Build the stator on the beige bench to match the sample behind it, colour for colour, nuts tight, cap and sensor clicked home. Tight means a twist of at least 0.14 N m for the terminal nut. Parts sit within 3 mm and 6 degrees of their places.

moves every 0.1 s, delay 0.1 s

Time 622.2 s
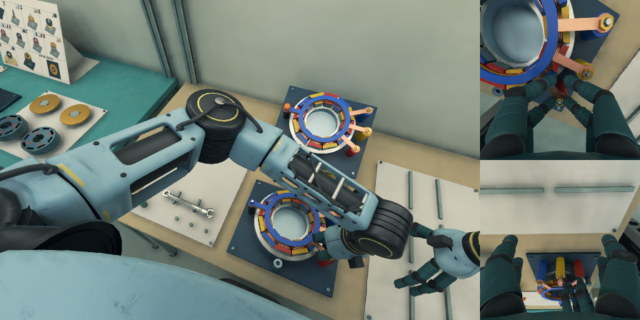C556 R598635276476597511462501408112t519434632i519566631m481566631r481434631e626552201 L556640282499600508600501505008t519512631i519488631m481487631r481513631e491566312

Lm500508497
hold
Lt500507500i500493500m500501498r500500498
L498498499500498500500m500499498r500502498
L498498499500495500500m500498498r500502498
Lm500498498r500503499
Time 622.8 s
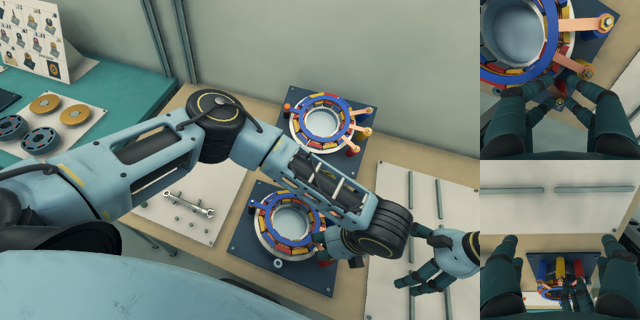C556 R598635276476597511462501408112t519434632i519566631m481566631r481434631e626552201 L556640282498600508600501506019t519518631i519483631m481486630r481514630e491566312

Lm500497500r500504501
Lm500496501r500504502
Lm500496502
hold
hold
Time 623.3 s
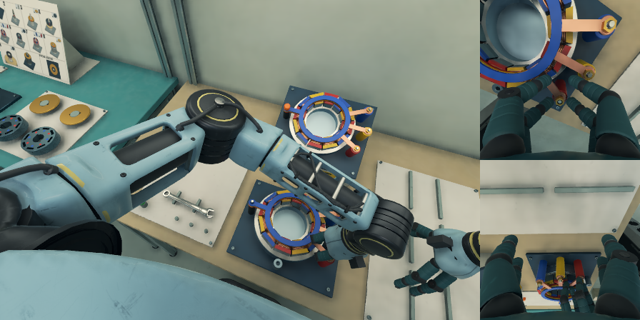C556 R598635276476597511462501408112t519434632i519566631m481566631r481434631e626552201 L556640282498600508600501509022t519519631i519481631m481482631r481519631e491566312

L498497500500495499500
L497496499501489499500
L496495499501480500500
L494495498500472500500
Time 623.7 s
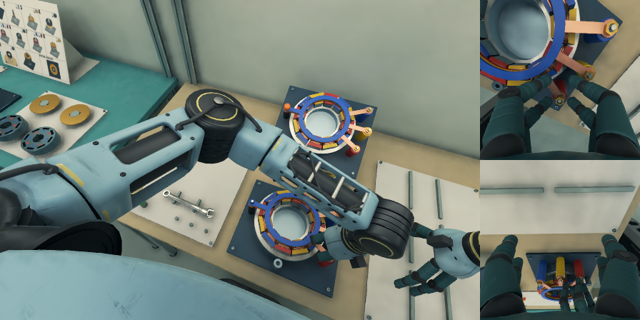C556 R598635276476597511462501408112t519434632i519566631m481566631r481434631e626552201 L556639282498600508598500519022t519519631i519481631m481481631r481519631e491566312

L493496497500461500500
L492498496500451500500
L492499494500441500500
L492499492500433500500
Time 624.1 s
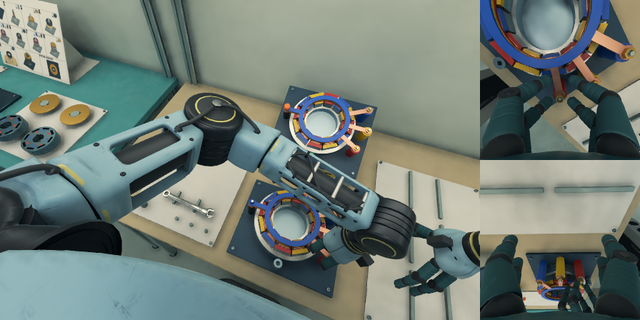C556 R598635276476597511462501408112t519434632i519566631m481566631r481434631e626552201 L554638281495600506579501562022t519519631i519481631m481481631r481519631e490569312

L493499491500429500500e498513495
L494500490500427500500e497513495
L496500489500426500500
L498500488500426500500
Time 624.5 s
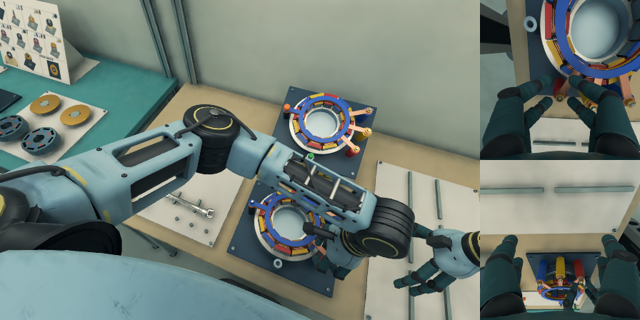C556 R598635276476597511462501408112t519434632i519566631m481566631r481434631e626553201 L552639278492600501523501597022t519519631i519481631m481481631r481519631e489573311

L501500488500426500500
L503500489500426500500
L505500490500425500500
L506500492500425500500
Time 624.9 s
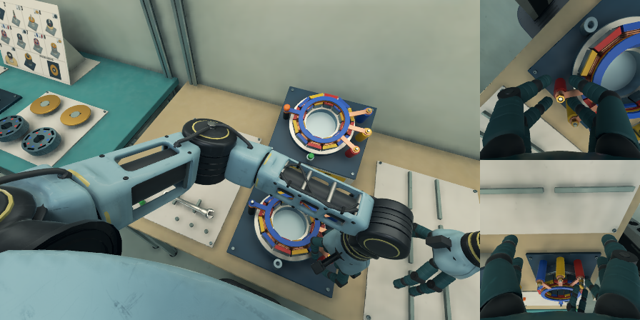C556 R598635276476597511462501408112t519434632i519566631m481566631r481434631e626553202 L553639274494600495438500579022t519519631i519481631m481481631r481519631e487580308

L508500493500425500500e496516493
L508500495500426500500e497515493
L509500497500426499500
L509499499500426499500
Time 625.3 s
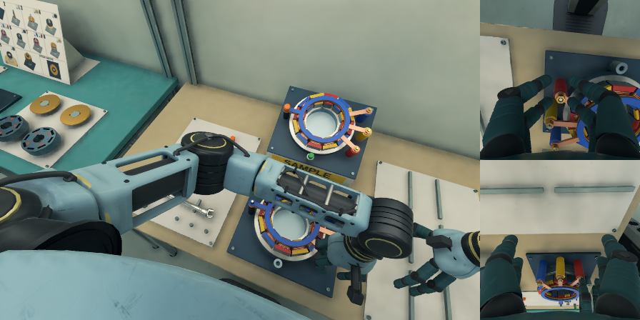C556 R598635276476597511462501408112t519434632i519566631m481566631r481434631e626552201 L557639272499600492401500510022t519519631i519481631m481481631r481519631e486584306

L509499502500426499500
L508500504500426500500
L507500506500425499500
L506500507500425499500
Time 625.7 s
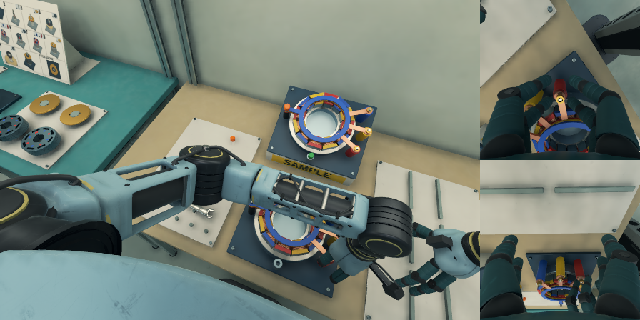C556 R598635276476597511462501408112t519434632i519566631m481566631r481434631e626552201 L560638274505600494423500436022t519519631i519481631m481481631r481519631e485590302

L504500509500425499500e497515486
L502500509500427500500e498513485
L500500509501430500500e498513485
L499501508501436500500e499513484
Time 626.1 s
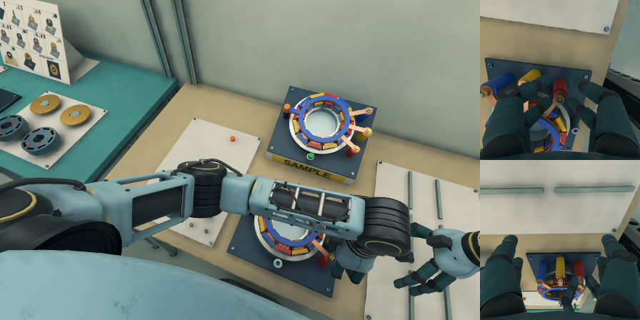C556 R598635276476597511462501408112t519434632i519566631m481566631r481434631e626552202 L561639277508600499492500400022t519519631i519481631m481481631r481519631e484595298

L497502507501445500500e499512485
L497503506501454500500e499510487
L497503504501465500500e499507490
L497503503501475500500
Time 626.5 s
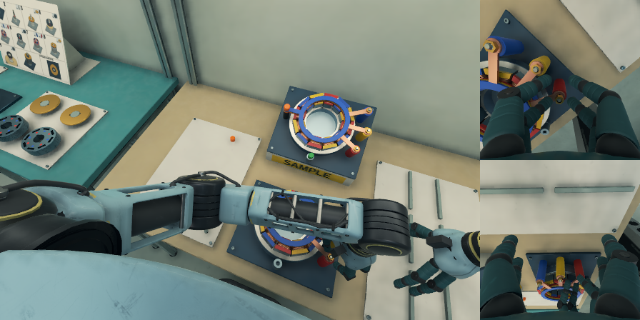C556 R598635276476597511462501408112t519434632i519566631m481566631r481434631e626552202 L561640280507600504544500410022t519519631i519481631m481481631r481519631e483598294

hold
L498501501500493500500
hold
L499500500500499499500
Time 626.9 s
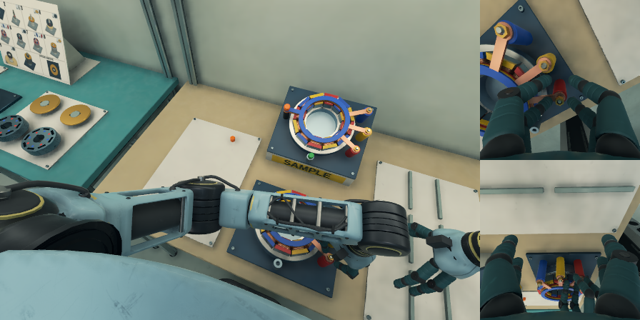C556 R598635276476597511462501408112t519434632i519566631m481566631r481434631e626552202 L560640280506600505555501417022t519519631i519481631m481481631r481519631e483599293

hold
hold
Lt500496500i500505500m500505500r500495500
hold
Lt500496500m500505500
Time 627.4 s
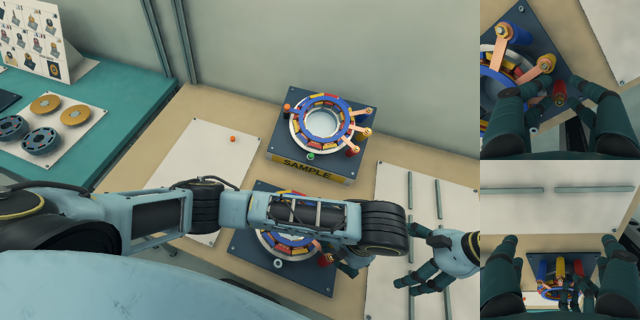C556 R598635276476597511462501408112t519434632i519566631m481566631r481434631e626552202 L561640280507600505555500417019t519517631i519483631m481483631r481517631e483599293

Lt500499500i500501500m500501500r500499500
Lt500497499i500506498m500506498r500494498
Lt500496499i500506498m500507498r500494498
Li500506498r500494498
Lm500506498
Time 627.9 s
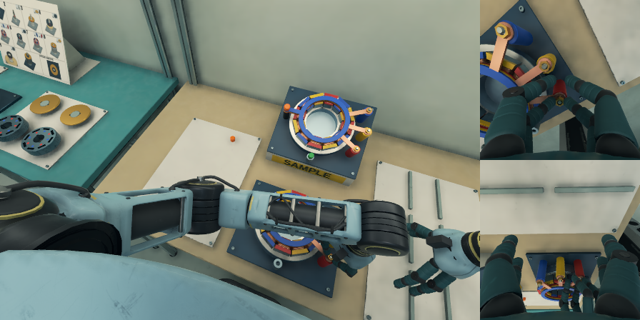C556 R598635276476597511462501408112t519434632i519566631m481566631r481434631e626552202 L561640280506600505555500417007t519513630i519489630m481487631r481513630e483599293

hold
hold
L499499498500505500500
L499499498500510500500
L500499497500517500500
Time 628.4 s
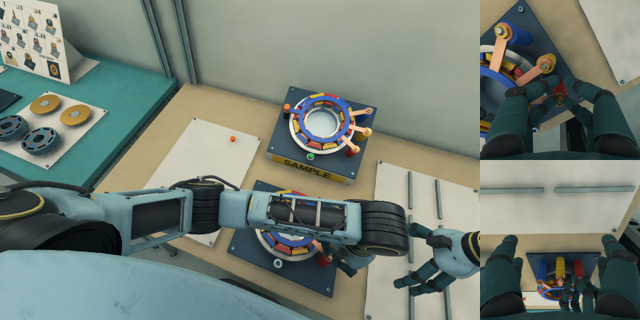C556 R598635276476597511462501408112t519434632i519566631m481566631r481434631e626552201 L561640280507600505554500416004t519511630i519492629m481487631r481513630e483599293

L500499496500522500500
L500499496500525500500
L500499495500527500500
L500499495500527500500
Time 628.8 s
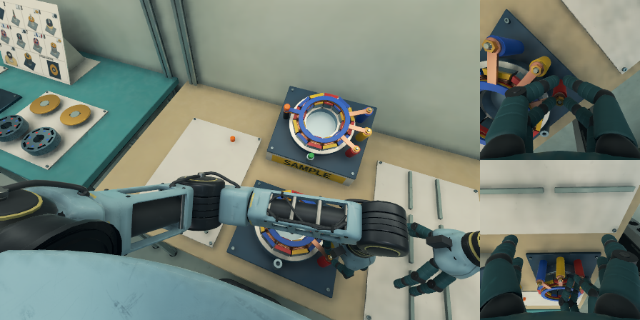C556 R598635276476597511462501408112t519434632i519566631m481566631r481434631e626552201 L561640279507600503529501404004t519511630i519492629m481487631r481513630e483598295

L500499495500527500500
L499499495500527500500
L499499495500527500500
L499499495500527500500e502491509
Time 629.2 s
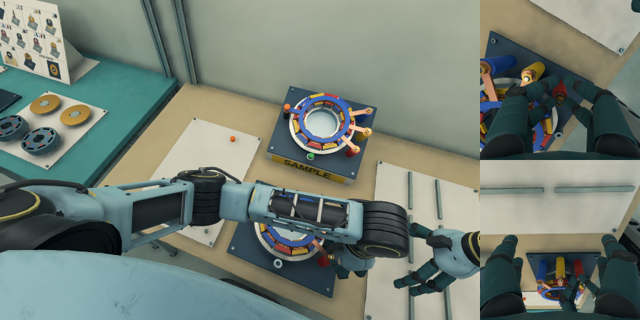C556 R598635276476597511462501408112t519434632i519566631m481566631r481434631e626552201 L562640277508600501500501400004t519511630i519492629m481487631r481513630e483596296

L499500495500528500500
L498500495500528500500
L498500496499527500500
L497500496499527500500
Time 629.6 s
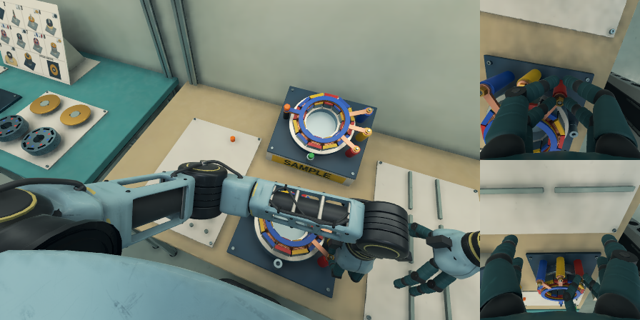C556 R598635276476597511462501408112t519434632i519566631m481566631r481434631e626552201 L562641276508600499471501404004t519511630i519492629m481487631r481513630e484594299

L497500496499527500500
L497500496500527500500
L497500496500527500500
L496500497500527500500
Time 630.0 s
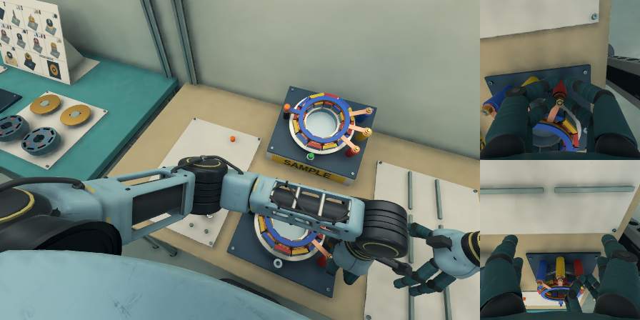C556 R598635276476597511462501408112t519434632i519566631m481566631r481434631e626552202 L561641275507600496444501417004t519511630i519492629m481487631r481513630e484592301

L496500497500527500500
L496500497500527500500
L495500497500528500500
L495500497500528500500
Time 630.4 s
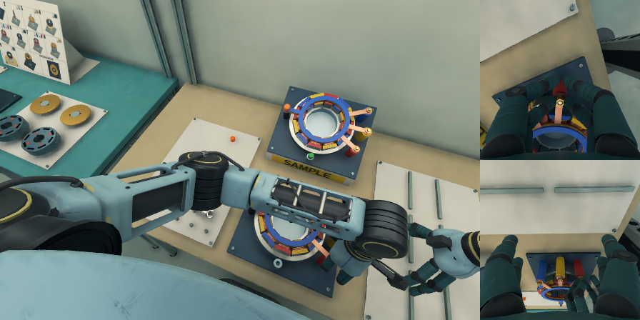C556 R598635276476597511462501408112t519434632i519566631m481566631r481434631e626552202 L560641274506600495425501434004t519511630i519492629m481487631r481513630e484591302

L495500497499528500500
L495500497499527500500
L495500498500527500500
L495500498500527500500e503491506
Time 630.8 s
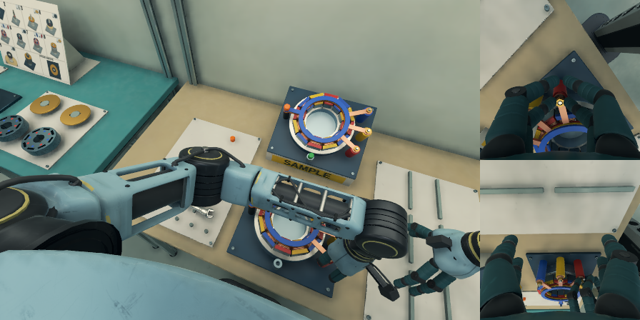C556 R598635276476597511462501408112t519434632i519566631m481566631r481434631e626552202 L559641273504600493409500459004t519511630i519492629m481487631r481513630e485589303

L495499498500527500500
L495499499500527500500
L495498499500527500500
L495498500500527500500
